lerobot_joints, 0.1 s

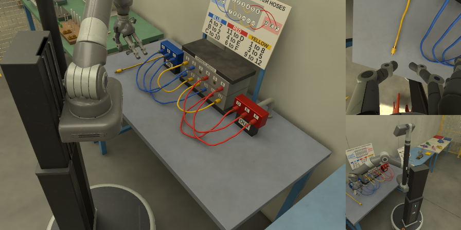R joints -81 53 0 72 -18 68 103, 159 660 169, -2 -4 -100, 76 -65 1, 28, tips 0 -27 176, 30 124 157, 0 25 178, -30 125 157. Torso joints 866. Base. Camera 228 -830 1026, 11 73 -67, 99 -11 5
{"j1.pos": -81.0, "j2.pos": 52.7, "j3.pos": 0.1, "j4.pos": 71.8, "j5.pos": -17.5, "j6.pos": 68.1, "j7.pos": 102.7, "grip.pos": 19, "thumb_x.pos": 0.0, "thumb_y.pos": -26.9, "thumb_z.pos": 175.9, "index_x.pos": 30.3, "index_y.pos": 124.4, "index_z.pos": 156.8, "middle_x.pos": 0.0, "middle_y.pos": 24.8, "middle_z.pos": 177.9, "ring_x.pos": -30.3, "ring_y.pos": 124.6, "ring_z.pos": 156.9, "t1.pos": 866.1, "forward.pos": 0.0, "left.pos": 0.0, "turn_left.pos": 0.0}

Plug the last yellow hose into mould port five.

{"j1.pos": -83.0, "j2.pos": 57.7, "j3.pos": -1.6, "j4.pos": 68.1, "j5.pos": -14.2, "j6.pos": 64.9, "j7.pos": 112.5, "grip.pos": 18, "thumb_x.pos": 0.0, "thumb_y.pos": -26.7, "thumb_z.pos": 175.9, "index_x.pos": 30.3, "index_y.pos": 123.6, "index_z.pos": 157.3, "middle_x.pos": 0.0, "middle_y.pos": 25.0, "middle_z.pos": 177.8, "ring_x.pos": -30.3, "ring_y.pos": 124.9, "ring_z.pos": 156.6, "t1.pos": 866.0, "forward.pos": 0.1, "left.pos": 0.0, "turn_left.pos": 0.0}
